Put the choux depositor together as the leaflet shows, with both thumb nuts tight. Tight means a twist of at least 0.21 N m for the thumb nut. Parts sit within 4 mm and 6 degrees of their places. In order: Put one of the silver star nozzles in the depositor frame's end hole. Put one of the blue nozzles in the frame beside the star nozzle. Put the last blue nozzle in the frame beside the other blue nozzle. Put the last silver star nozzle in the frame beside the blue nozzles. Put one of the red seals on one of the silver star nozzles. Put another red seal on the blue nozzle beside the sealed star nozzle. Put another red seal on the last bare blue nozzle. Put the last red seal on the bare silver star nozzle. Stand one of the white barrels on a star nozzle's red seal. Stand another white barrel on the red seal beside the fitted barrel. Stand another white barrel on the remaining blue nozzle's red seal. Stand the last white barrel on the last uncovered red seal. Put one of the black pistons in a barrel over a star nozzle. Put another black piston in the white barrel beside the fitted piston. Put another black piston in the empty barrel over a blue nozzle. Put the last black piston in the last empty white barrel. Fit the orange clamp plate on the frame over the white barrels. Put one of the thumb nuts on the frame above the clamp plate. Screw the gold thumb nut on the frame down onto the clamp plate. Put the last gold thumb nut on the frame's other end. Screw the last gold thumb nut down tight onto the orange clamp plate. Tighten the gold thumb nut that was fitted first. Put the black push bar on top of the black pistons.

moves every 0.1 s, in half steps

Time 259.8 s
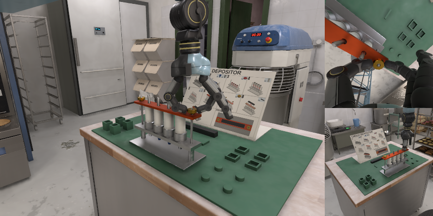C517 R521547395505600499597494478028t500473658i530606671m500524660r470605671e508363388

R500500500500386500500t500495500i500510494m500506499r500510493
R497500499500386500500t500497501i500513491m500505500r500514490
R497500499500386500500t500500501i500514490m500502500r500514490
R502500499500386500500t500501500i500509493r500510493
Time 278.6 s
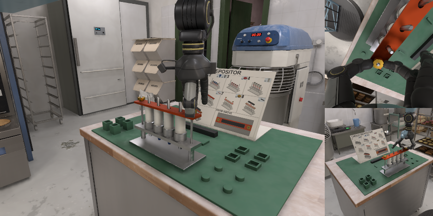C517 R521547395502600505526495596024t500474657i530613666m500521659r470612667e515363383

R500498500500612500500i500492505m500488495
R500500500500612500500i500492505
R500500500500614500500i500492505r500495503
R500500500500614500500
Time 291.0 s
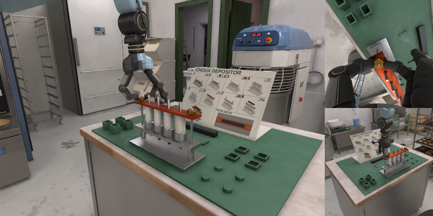C517 R478547440505600501597495525022t500477657i530595676m500521659r470595677e454369405

hold
R503500501500536500500
R503500501500564500500
R503500501500554500500
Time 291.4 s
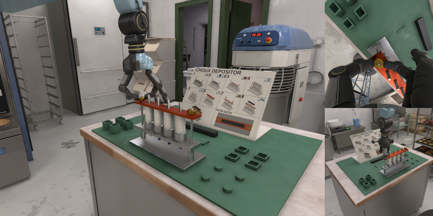C517 R478547440505600500600495503022t500476657i530595676m500521659r470595677e451370405

hold
hold
R503500501500502500500
hold
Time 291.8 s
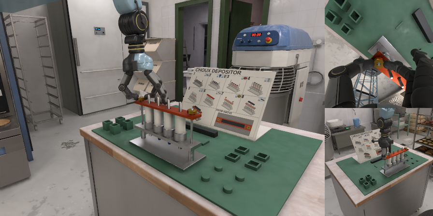C517 R478547440505600500600495494022t500476657i530595676m500521659r470595677e449370406

hold
R503500501500496500500t500509496m500485493
R503500501500492500500t500501500m500499500
R503502501500492500500t500499500m500500501
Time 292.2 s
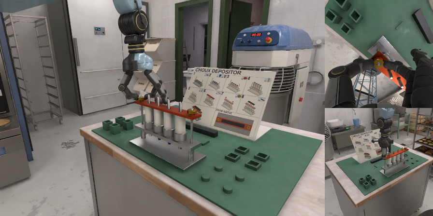C517 R478547440505600500600495496023t500476658i530595676m500522660r470595677e450370406

R501502502500490500500m500501500
R501502502500490500500t500499499
R502502499500490500500m500501499
R502502499500490500500t500495500i500502499m500504500r500502499
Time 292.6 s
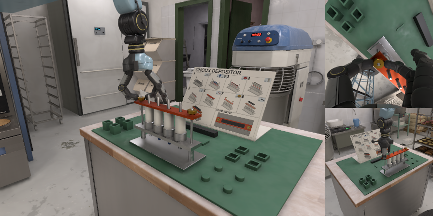C517 R478547440505600500600495501026t500474657i530595676m500523660r470595677e451370406

R502500499500484500500t500494500i500515492m500506500r500515491
R500500500500454500500t500494500i500520489r500521488
R499500498500422500500t500497500i500520488m500502500r500522486
R500500500500404500500t500500501i500516489r500515489
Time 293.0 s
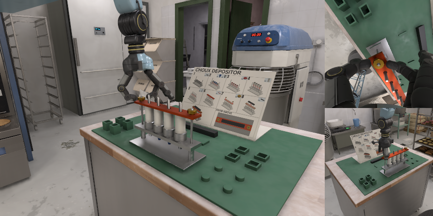C517 R478547440505600501597495524037t500469657i530610668m500529660r470612667e456369405

R501500497498402501500i500510492
R501500497500402500500i500506495r500505496
R501500497500402500500i500502498
R500498500501404502500i500504496r500505496
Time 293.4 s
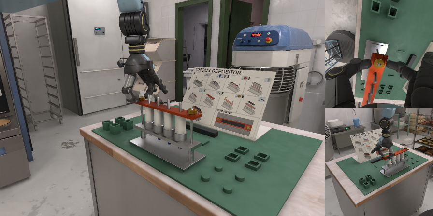C517 R478547440503600505551494586036t500469658i530622660m500529660r470622660e466367404

R500498500499404503500t500502500i500503497m500499500r500503497
R502500499500404500500t500505500m500495500
R502500499500410500500t500509500m500492500
R500500500500444500500t500510500m500490500
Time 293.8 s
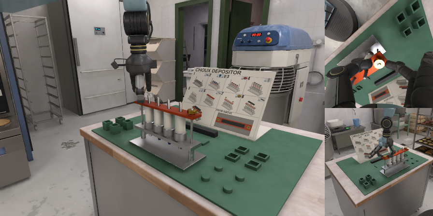C517 R478547439500600505486495599029t500473658i530621660m500525660r470622660e477367402

Rt500502498i500502498m500495497r500502498
R500500500500502500500t500507495i500499500m500485491r500499501
R500500500500506500500t500513491i500496503m500475484r500496504
R500500500500506500500t500515491i500494505m500474484r500493506
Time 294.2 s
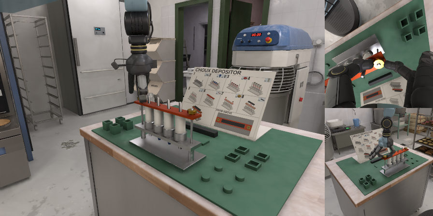C517 R477547440499600505478495597024t500475657i530616664m500522658r470619662e478367402

R502498499501510502500t500517491i500495504m500473485r500492506
R502498499500536500500i500496503r500492506
R502498499498564501500r500493505
R500500500500578500500i500497502r500494504
